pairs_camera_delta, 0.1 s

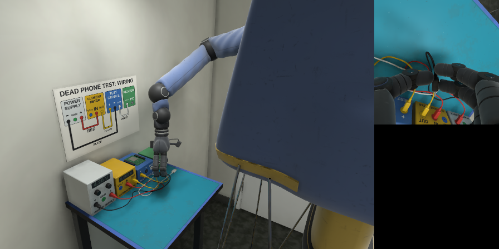R -111 223 1014, -1 99 11, -7 11 -99, 3, tips 0 -16 159, 15 6 160, -15 14 161. Camera 660, 1 -93 -35

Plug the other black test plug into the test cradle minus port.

position x=-7 y=-4 z=+22 rotation rx=-1.5 ry=+6.8 rz=+3.1 grip=-3 thumb thumb_x=+0 thumb_y=+4 thumb_z=-2 index index_x=+0 index_y=-2 index_z=-1 middle middle_x=+0 middle_y=-5 middle_z=-2
